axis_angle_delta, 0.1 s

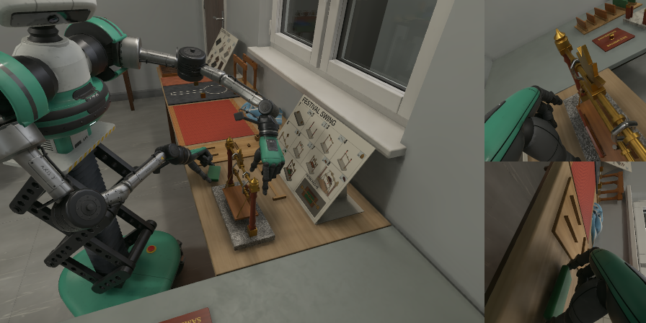R 395 172 22, 67 7 -73, -11 99 0, 60, tips 15 -4 125, 15 97 126, 6 44 65, -10 41 58, -21 40 53. L 595 15 132, -24 -11 -97, -45 89 1, 71, tips 15 12 123, 15 -105 124, 6 -44 74, -10 -40 66, -21 -40 59. Base. Camera 643 -688 697, -12 81 -58, 99 15 1

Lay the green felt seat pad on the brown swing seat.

right position: 0.0 0.0 1.6; rotation: -0.97 0.05 -0.22 0.1; gripper: 4.5; thumb: 0.1 1.2 0.1; index: 0.0 -1.1 0.2; middle: 0.0 0.0 -0.2; ring: 0.0 0.1 -0.2; little: 0.0 0.0 -0.1
left position: 0.0 0.0 0.0; gripper: 7.2; thumb: 0.0 0.0 0.0; index: 0.0 0.0 0.0; middle: 0.0 0.0 -0.1; ring: 0.0 0.0 0.0; little: 0.0 0.0 -0.1
base: 0.0 0.0 0.0
